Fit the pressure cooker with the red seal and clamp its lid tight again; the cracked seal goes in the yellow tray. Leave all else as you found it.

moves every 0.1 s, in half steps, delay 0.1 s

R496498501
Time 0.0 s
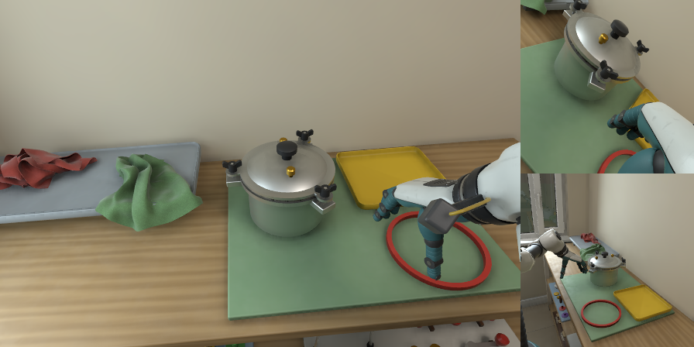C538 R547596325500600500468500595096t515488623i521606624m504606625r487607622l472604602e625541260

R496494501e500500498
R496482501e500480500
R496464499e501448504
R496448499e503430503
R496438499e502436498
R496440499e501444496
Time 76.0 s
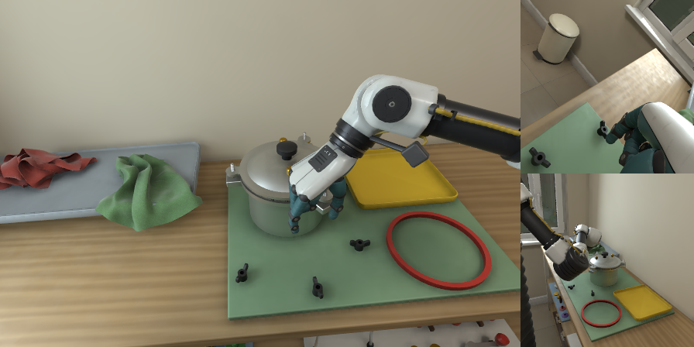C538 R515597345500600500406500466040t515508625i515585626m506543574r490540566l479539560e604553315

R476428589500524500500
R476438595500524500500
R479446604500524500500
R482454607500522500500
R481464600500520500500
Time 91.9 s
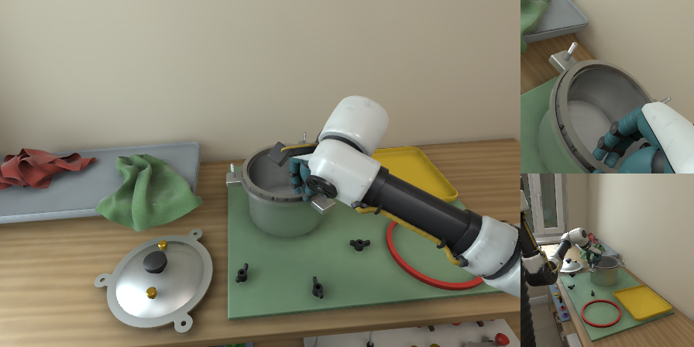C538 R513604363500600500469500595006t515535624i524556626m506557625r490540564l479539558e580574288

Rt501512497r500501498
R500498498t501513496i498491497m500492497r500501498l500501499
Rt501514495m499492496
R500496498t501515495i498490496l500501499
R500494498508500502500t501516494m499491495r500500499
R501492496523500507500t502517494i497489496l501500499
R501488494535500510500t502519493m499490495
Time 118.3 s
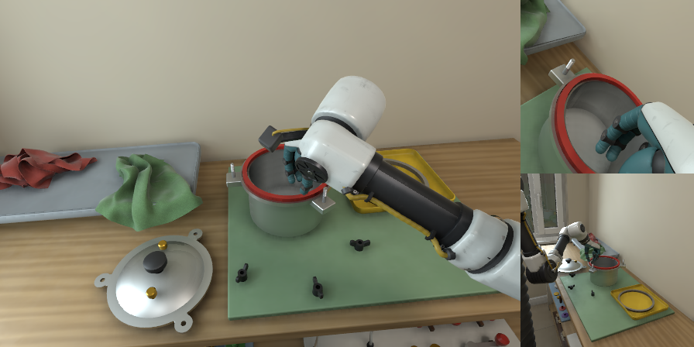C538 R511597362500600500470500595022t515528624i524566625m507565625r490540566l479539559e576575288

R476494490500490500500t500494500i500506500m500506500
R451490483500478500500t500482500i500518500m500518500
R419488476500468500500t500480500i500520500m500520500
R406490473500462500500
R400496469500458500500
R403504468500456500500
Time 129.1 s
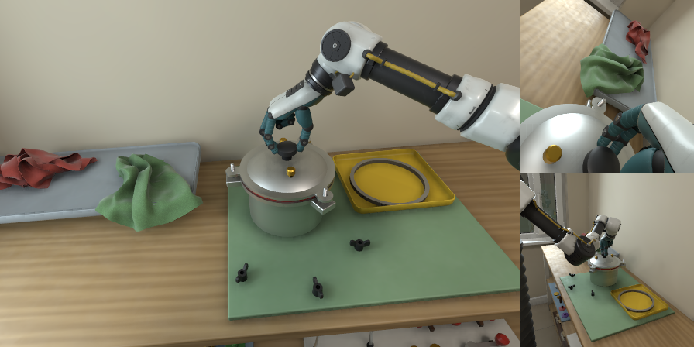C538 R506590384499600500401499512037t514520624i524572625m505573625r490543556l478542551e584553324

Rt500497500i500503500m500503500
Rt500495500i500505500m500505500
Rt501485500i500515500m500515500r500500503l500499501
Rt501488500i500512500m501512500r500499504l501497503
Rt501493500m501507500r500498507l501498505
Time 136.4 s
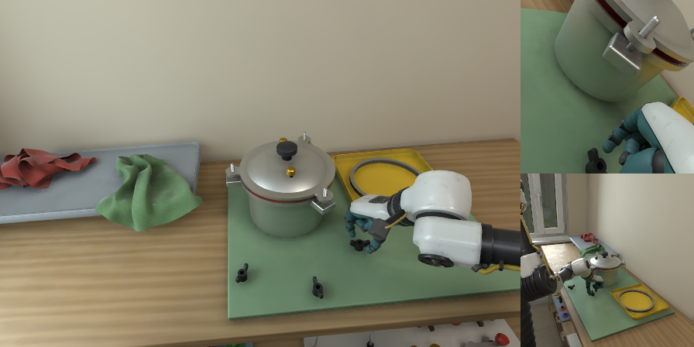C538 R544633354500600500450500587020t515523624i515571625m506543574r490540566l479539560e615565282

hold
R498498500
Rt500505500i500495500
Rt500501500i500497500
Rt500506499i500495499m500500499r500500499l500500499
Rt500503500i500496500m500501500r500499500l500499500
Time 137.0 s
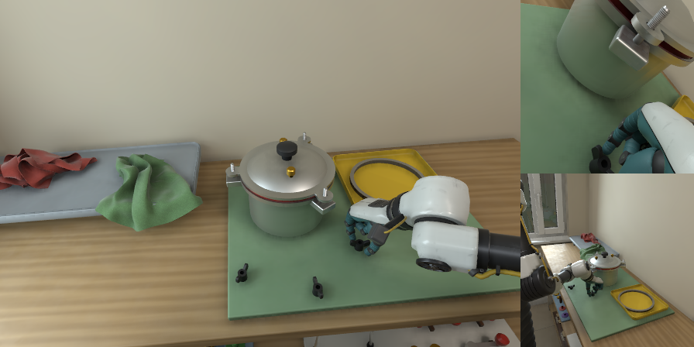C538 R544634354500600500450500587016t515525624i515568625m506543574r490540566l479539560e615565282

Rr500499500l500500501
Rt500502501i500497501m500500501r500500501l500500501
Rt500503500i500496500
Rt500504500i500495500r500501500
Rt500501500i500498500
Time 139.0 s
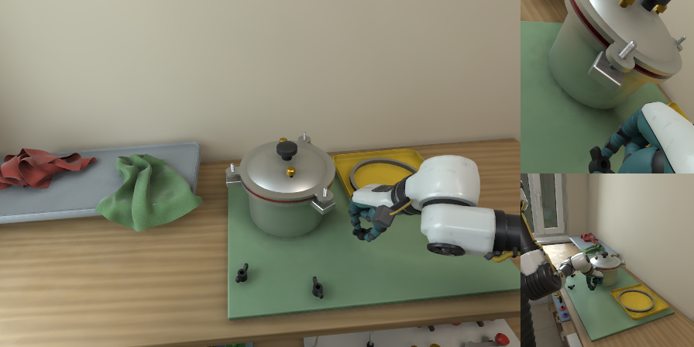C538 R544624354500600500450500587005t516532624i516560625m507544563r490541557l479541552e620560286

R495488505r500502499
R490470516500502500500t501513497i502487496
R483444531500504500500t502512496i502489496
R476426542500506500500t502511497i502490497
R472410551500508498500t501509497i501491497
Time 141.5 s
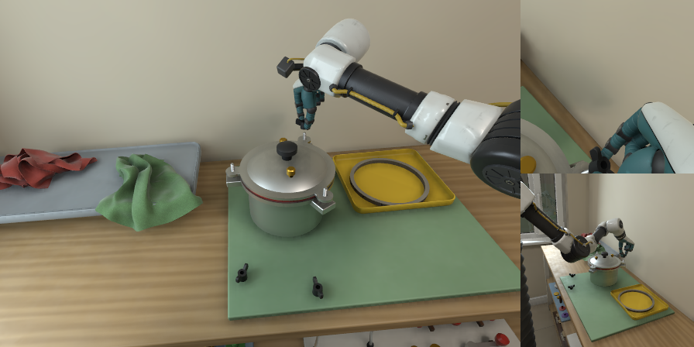C538 R519591411500600500469500595005t515532624i516560625m507545564r490543557l478542552e573555323

Rt501507498i501494498
Rm500500501r500500501l500499500
Rt501505499i501494498l501499501
Rm500499502l501499502
Rt501507498i501493498
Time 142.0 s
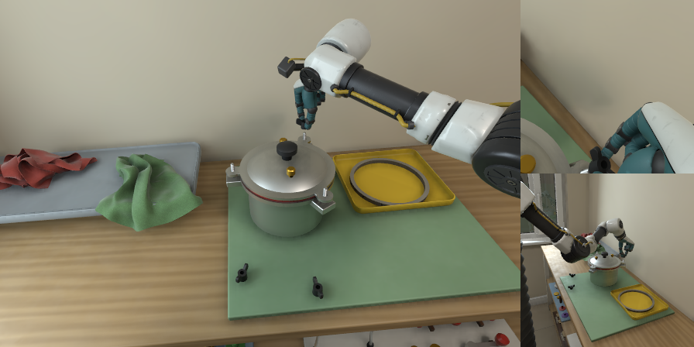C538 R520591411500600500469500595005t515532624i516560625m507545564r490543557l478541552e573555323

R501504496
R501512494l500501500
R502516492500498500500m500501499
R501512494500492500500
R501508496500482500500i501492498
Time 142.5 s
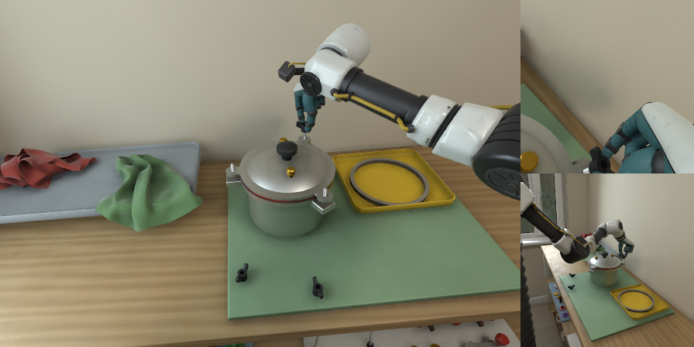C538 R520594411500600500468500595005t516533624i516560625m507545564r490543558l478541552e574556322

R500504498500472500500l500500499
R501502496500466500500r499500499
R501504496500466500500
R501502496500476500500i501493498
Rt500506499l501500501
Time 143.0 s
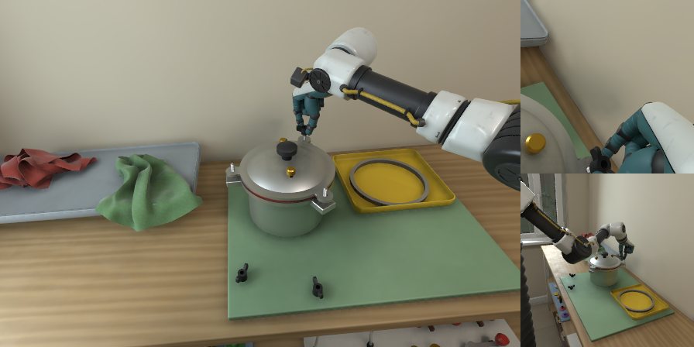C538 R520595411500600500448500585005t516533624i515560626m507545564r490543557l478541552e578554324

Rt500505499i501493498m500500501r500500501
Ri501493498
Rt501504499i501494498r500499501
R501502496t501503499i501495499m500499502r500499501l500499501
R500508498r500499502l500499502
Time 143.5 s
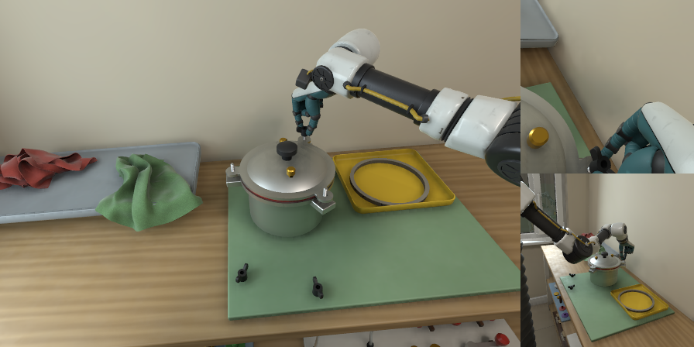C538 R520596411500600500446500584005t516533624i516561626m507545565r490542558l479541553e578554324

R500510498t500503499m500499502
hold
R499500496t500501500i500497499
Rt501500500i500500499m500500499r500500499l500500499
Rt500498500i500502500
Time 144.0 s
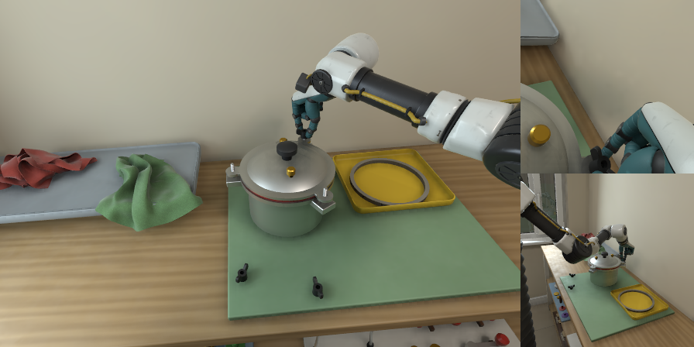C538 R520598411500600500446500584005t516532624i515562626m507544567r490542560l478540554e577554323

Rt500496500i500504500
R500496498t500489500i500511500m500500502r500500501l500500501
Rt500483500i500520499r500499504l501499503
Ri500515499r500499505l501498503
Rt499491500i499507500m499500506r500499505l501499503
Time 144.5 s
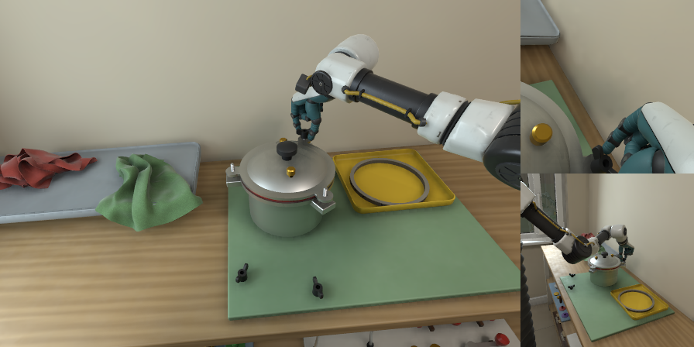C538 R520598411500600500446500584026t516519624i515578625m507544568r490541561l478540555e577554323

Rr500500502
Ri500499500r500500502l500500502
R504492493
R509488486m500500501l500500502
R521486480
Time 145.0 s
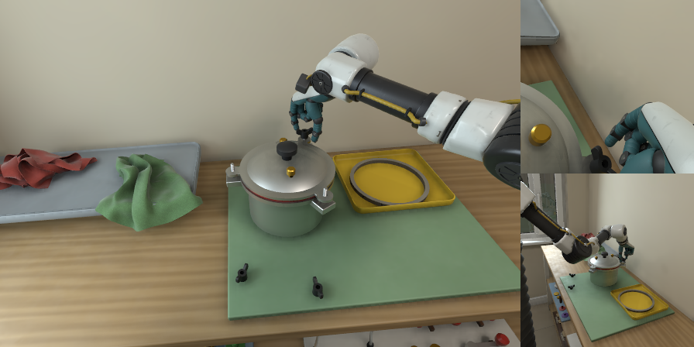C538 R520597410500600500446500584033t515513624i515580625m506543574r490540566l479539559e579554323

R533490483
R540492485
R539494480
R529494472
R517496463
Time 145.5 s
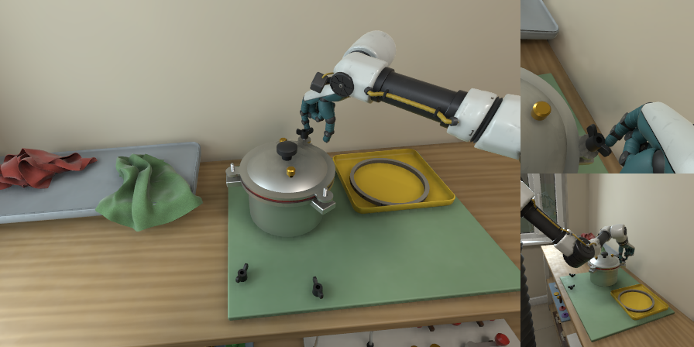C538 R528596406500600500446500584034t515513624i515582625m506543574r490540566l479539560e592552322

R501498459
R486498460
R474498470i500497500
R464498479
R460498495
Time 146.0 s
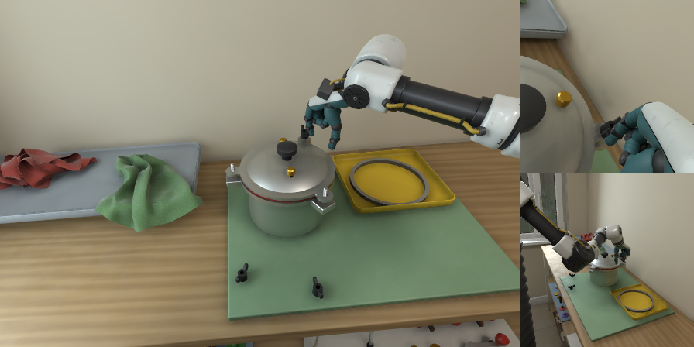C538 R526596399500600500446500584033t515513624i515580625m506543574r490540566l479539560e593555319

R461500508
R470498522
R480498532i500501501
R496496538i500502501
R508496537
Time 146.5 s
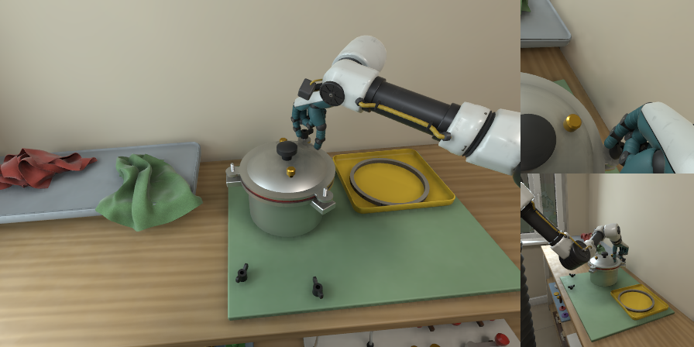C538 R519596403500600500446500584032t515513624i515578626m506543574r490540566l479539560e582556321

R522496530i500503500
R531496517
R538498503
R540498486
R532496475
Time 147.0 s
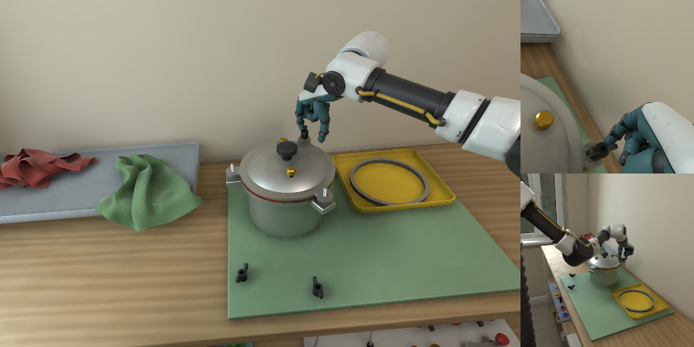C538 R525597408500600500446500584034t515513624i515582626m506543574r490540566l479539560e587553323

R520496466
R505496460i500498499
R493496459i500497499
R479498467i500496499
R466498476
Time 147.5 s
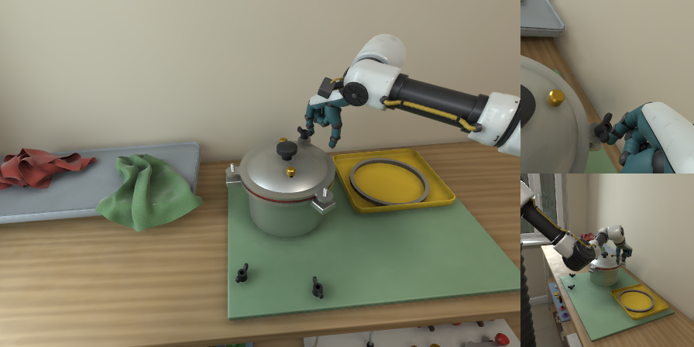C538 R528596401500600500446500584034t515513624i515582625m506543574r490540566l479539560e595554320

R461498491i500497500
R460498505i501498500
R467498521i501500501
R478498532
R494498536
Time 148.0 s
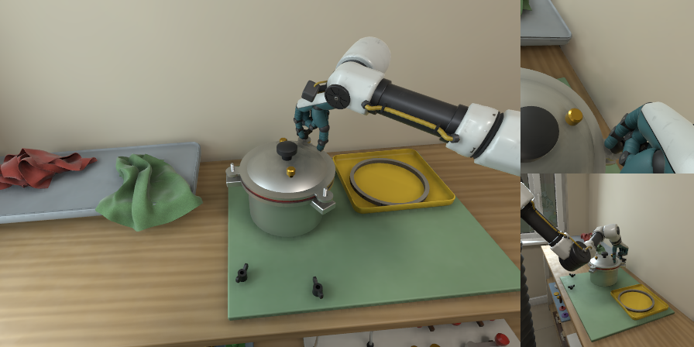C538 R520597401500600500446500584032t515513624i515577625m506543574r490540566l479539560e583557320

R509496535i500503500
R522496528
R533494518
R540494505i499503500
R539496490
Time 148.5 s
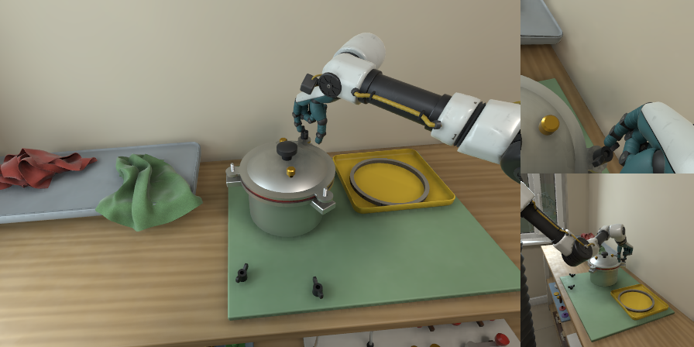C538 R524597408500600500446500584034t515513624i516581625m506543574r490540566l479539560e585554323

R534496477
R522498464
R509498459
R494498462i500497500
R486498470i500496500
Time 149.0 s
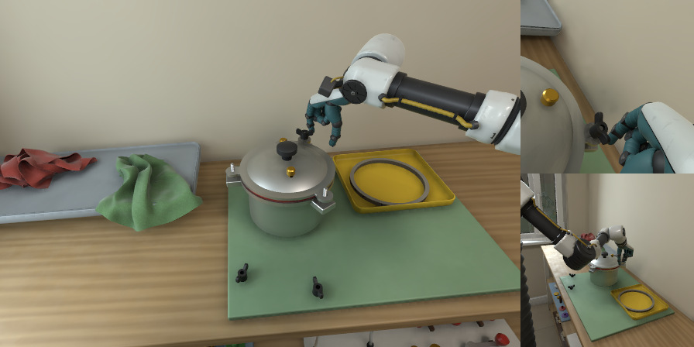C538 R529597403500600500446500584035t515513624i515583625m506543574r490540566l479539560e595553321

hold
Ri500496500
Ri501497500
hold
hold
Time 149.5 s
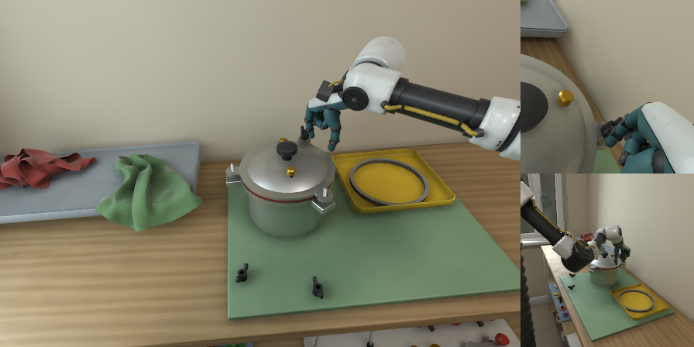C538 R528597400500600500446500584033t515513624i515579625m506543574r490540566l479539560e595553320

Ri501499500
R497496495
hold
Ri501500500
hold
hold
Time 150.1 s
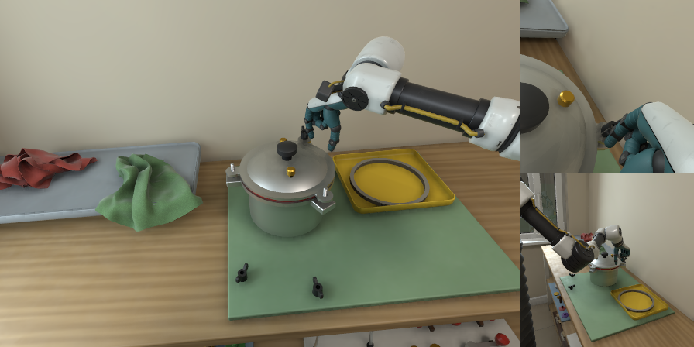C538 R527597400500600500446500584033t515513624i515579625m506543574r490540566l479539560e595554320

Ri500501500
hold
R487498495
R473498492
R462498496i500501500
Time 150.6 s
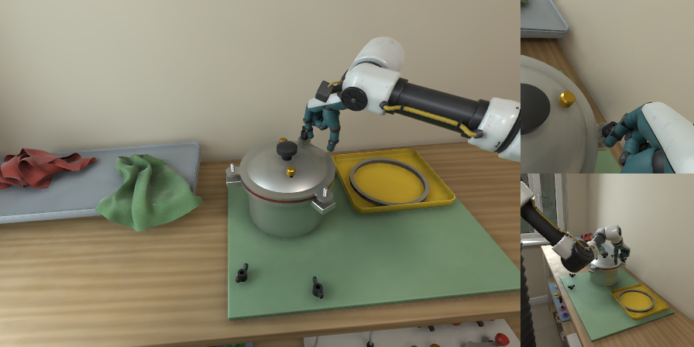C538 R525597399500600500446500584033t515513624i515579625m506543574r490540566l479539560e593555319

R460498505
R467498517
R475498527i500502500
R493496533
R506496536i500503500
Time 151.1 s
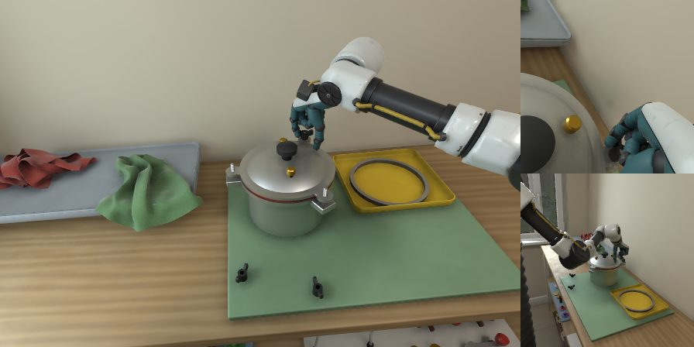C538 R519597405500600500446500584033t515513624i515580625m506543574r490540566l479539560e581556320

R524496530
R536496522
R540496505
R541496493
R532494475
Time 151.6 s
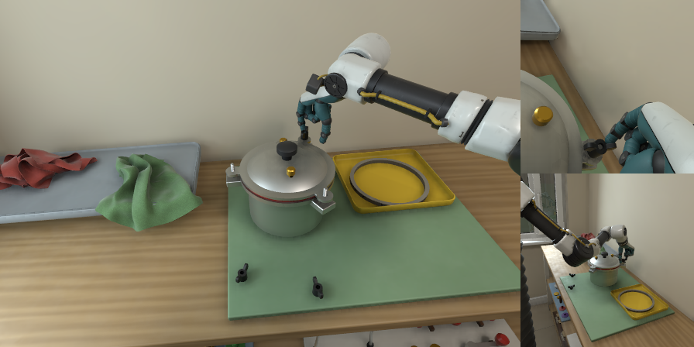C538 R526597408500600500446500584035t515513624i515583625m506543574r490540566l479539560e587553323

R525494463i499498500
R510496457i499497501
R493496457i500496501
R477498464i500496500
R469500473i501496500
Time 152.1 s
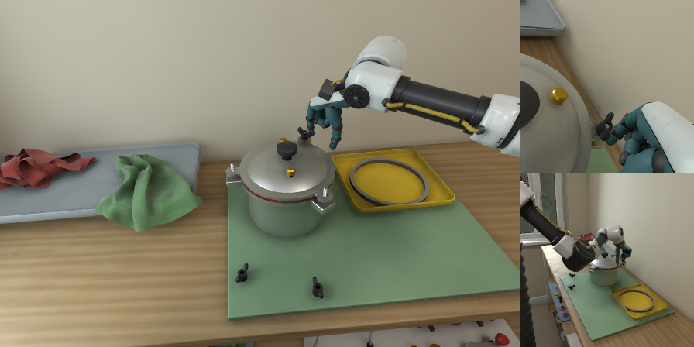C538 R527597399500600500446500584034t515513624i514581626m506543574r490540566l479539560e595554320

R461500489i501496500
R460502503i501498500
R465500519
R475498531
R489496539i500502500
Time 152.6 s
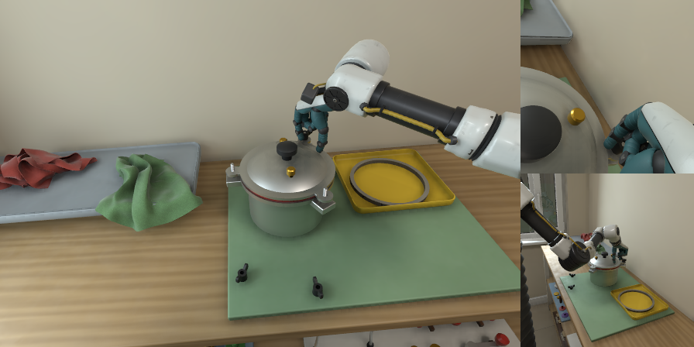C538 R520598401500600500446500584031t515513624i515577626m506543574r490540566l479539560e584557319

R501496539i500503500
R519496533i500504499
R532494524
R539494509i499504500
R540496495
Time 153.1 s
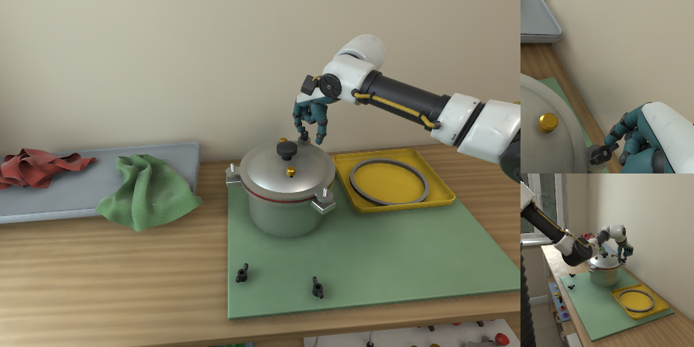C538 R525598409500600500446500584034t515514624i515582625m506543574r490540566l479539560e584554323

R532496478
R522498466
R507498459i500498500
R496498456i500497500
R482496461i500496500
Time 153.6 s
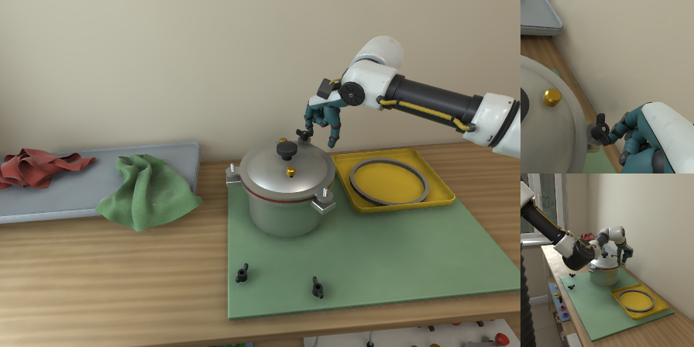C538 R528598402500600500446500584035t515513624i514584625m506543574r490540566l479539560e594553320

R470496469i501495500
R460496485
R457496499i501497500
R464496514
R476498525i501501500
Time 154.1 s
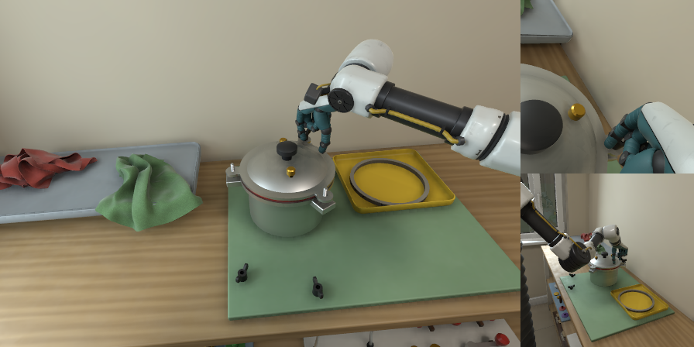C538 R520597400500600500446500584032t515513624i515577625m506543574r490540566l479539560e586557319

R488498524
Ri500503500
R500494498i499505500
R501488488
R501488486i499505500
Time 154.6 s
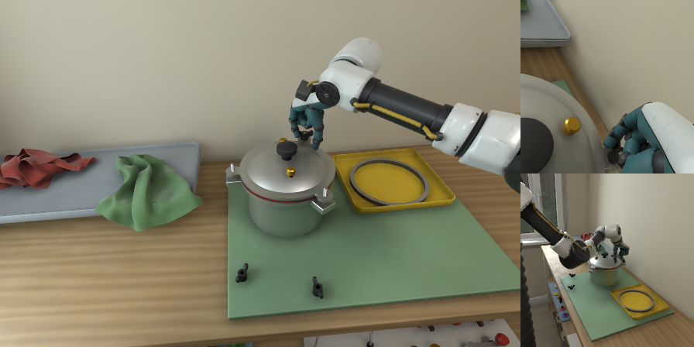C538 R519597402500600500446500584033t515514624i515580625m506543574r490540566l479539560e583557320

hold
Ri500500501
Ri500499500
hold
R498490498t500505500i500492500
R497470495i500495500
R489450483500498500500i500495500
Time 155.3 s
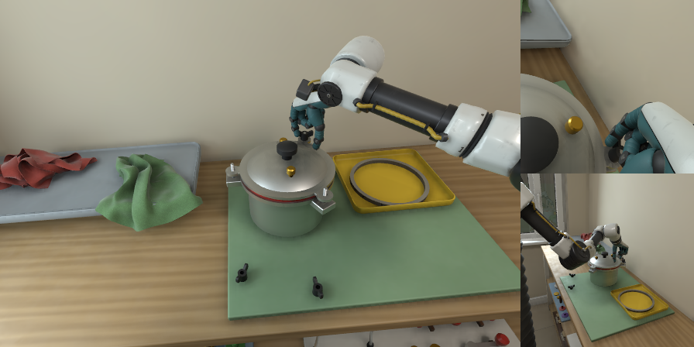C538 R519596401500600500446500584030t515516624i515577626m506543574r490540566l479539560e584557320

R473446457500488500500t500504500i500495500
R459452429500480500500t500504500i500496500
R445456410500472500500t500504500
R439454400500470500500t500504499i500495499m500500499
R436452395500468500500t500501500i500499500m500501500
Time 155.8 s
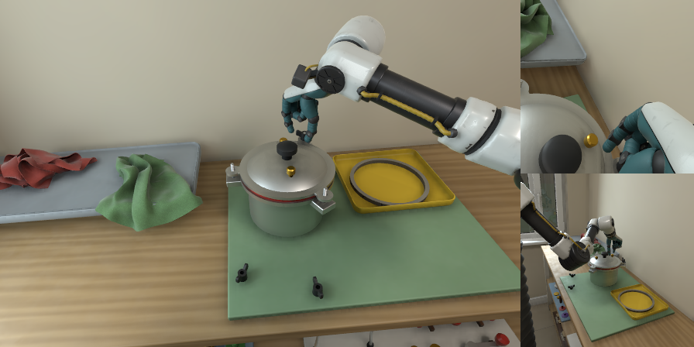C538 R511585388500600500435500576021t515522624i515572625m506543574r490540566l479539560e583559317

R439466396500468500500m500500501
R448504402500468500500m500500501
R453548409498468500500
R457578417498468500500
R458588423498470500500
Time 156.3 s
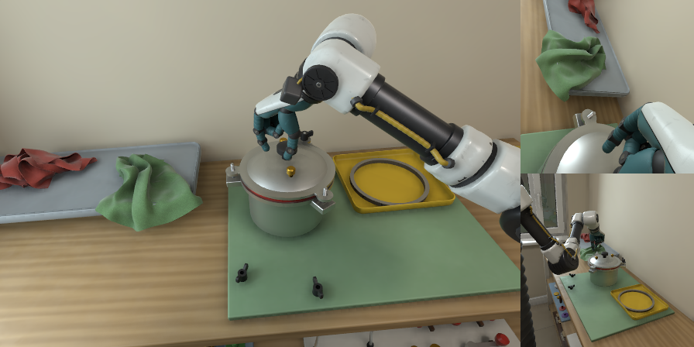C538 R497588364500600500417500555020t515522624i515571626m506543574r490540566l479539560e575568304

R459592427500470500500
R459594429500470500500
R458594431500470502500
R458592431500470502500
R460586433500472500500
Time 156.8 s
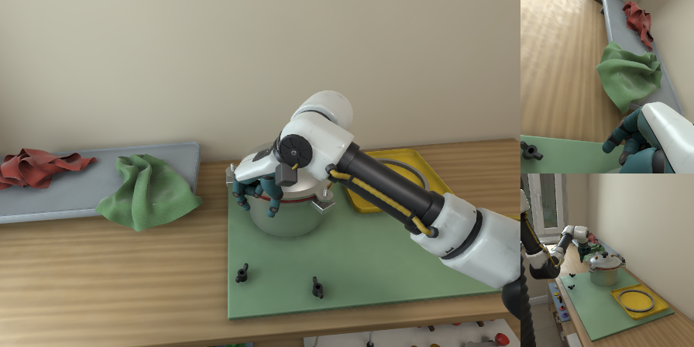C538 R487610348500600500406500533020t515522624i515571626m506543574r490540566l479539560e567575288

R465576439500474500500
R470560450500480500500
R477544464502484502500
R488522481
hold
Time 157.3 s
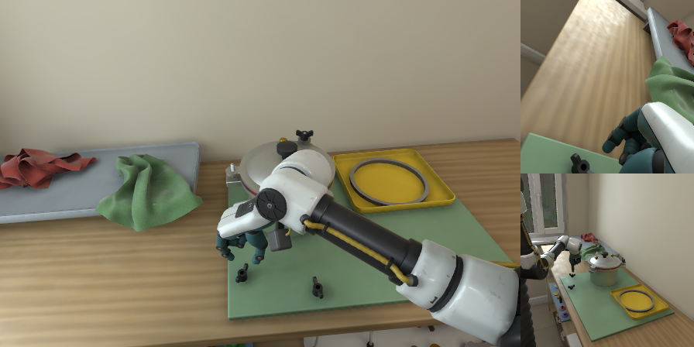C538 R481624338500600500402500518020t515522624i515571626m506543574r490540566l479539560e562576280

R500498498500500500500
hold
hold
R498506498
R496520499
R497530497
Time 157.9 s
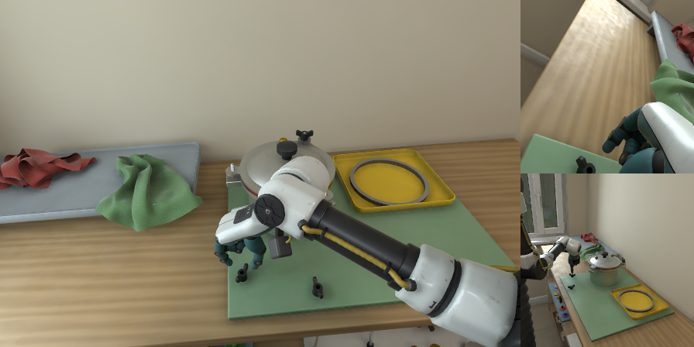C538 R481626338500600500402500518020t515522624i515571626m506543574r490540566l479539560e562576280

R498534498
R499530496
R498528498
R498518498
hold
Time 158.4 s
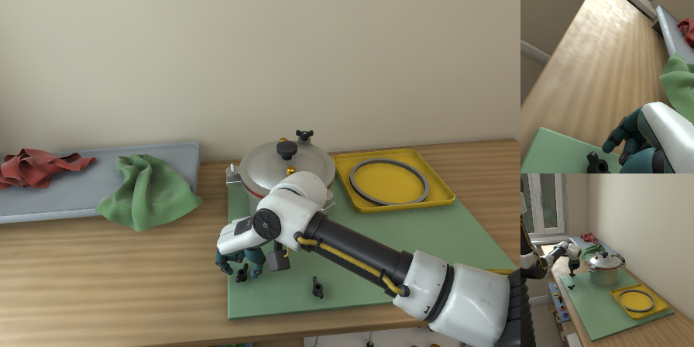C538 R481633338500600500402500518020t515522624i515571626m506543574r490540566l479539560e561576280

hold
Rt500502500i500497500
Rt500509500i500491500
Rt500505499i500495499m500500499l500500499
Rt500504500i500494500m500501500l501500500
Rt500503500i500495500
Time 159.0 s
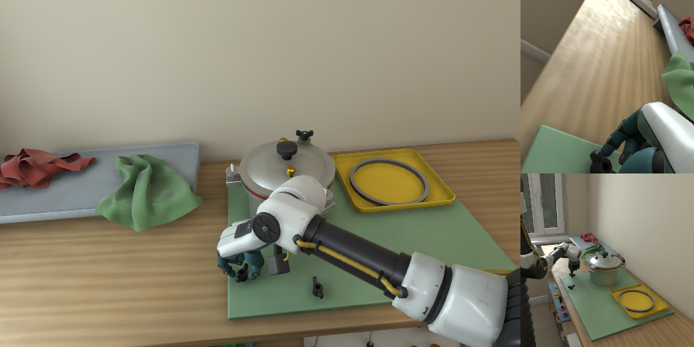C538 R481634338500600500402500518011t515528624i515565625m506543574r490540566l479539559e561576280

Ri500496500
Rt500504500i500497500
Rt500501500i500498500m500499500
Rt501505498i501493498m500499499r500500499l500500499
Rt501510497i502488496m500500497r500500497l500500497
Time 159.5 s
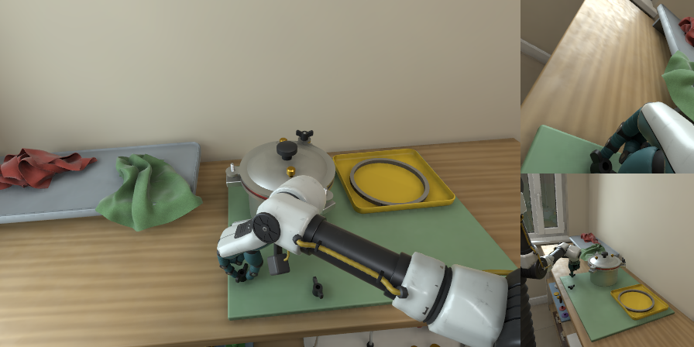C538 R481634338500600500402500518006t515531624i516560626m506543574r490540566l479539559e561576280

Rt501511497i502488496m500500497
Rt501512497i502488496m500500497r500500497l501500497
Rt501513496m500500497r500500497l501500497
R500486498m500500497
R500468498t501512497m500500497r500500497l500500498
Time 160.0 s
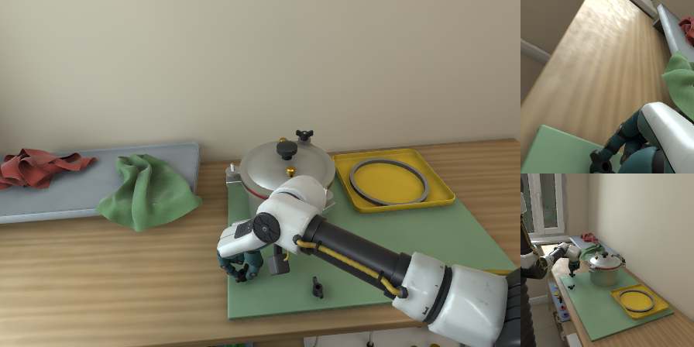C538 R481633338500600500402500518004t515532624i516559625m506544569r490540561l480539554e561576280

R500454498
R500452500t501510497i502489496m500500497r500501497l500501498
R500464500t500509497i501490497m500500497
R500480500i501491497m500500497r500501498
Rt500508498i501492498m500500497r500501498l500501499
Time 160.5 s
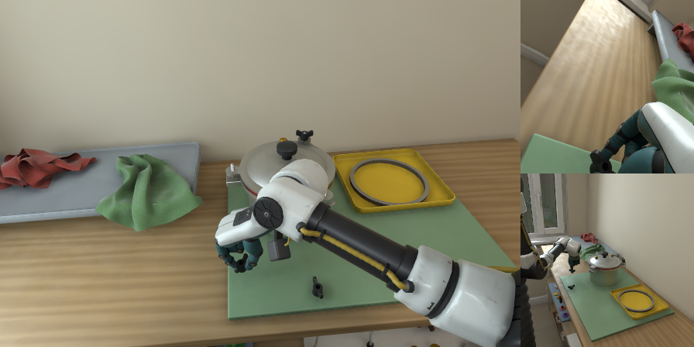C538 R481625338500600500402500518005t515532624i516559625m506544565r490541558l479540552e562576280

Rt501509498m500501498
Rm500501498r500501499
Rt501507498r500501499l500501499
Rt501506499i501493498
R500498498t501504499i501495498m500500501r499501500l500501500
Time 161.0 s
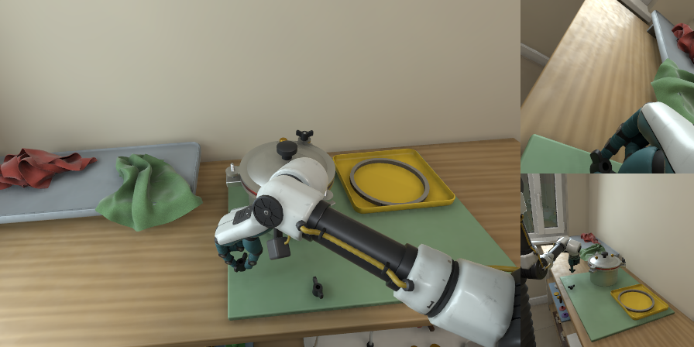C538 R481625338500600500402500518005t515531624i516559626m507545563r490542556l479541551e561576280

Rm500499502r500500501l500500502
Rt500503499i500497499m500499503r500500502l500499502
Rt500505499i500496499r500499502l500499502
Rt500508498i501493498r500500501
Ri501492498m500501499r500500499l500500499
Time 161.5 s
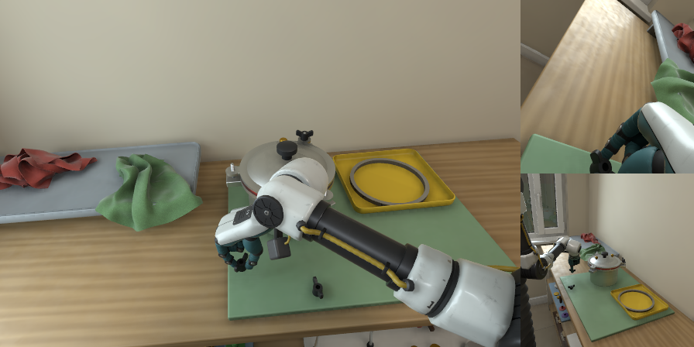C538 R481625338500600500402500518005t515531624i516560625m507544566r490542558l478541553e562576280

R500492502500504500500i501491497m500501498r500501498
R498478516500510500500l500501499
R496458534500520500500t501506499i501493498
R494438552500530500500l501500500
R492424562500538500500i501494498m500500501r500500501
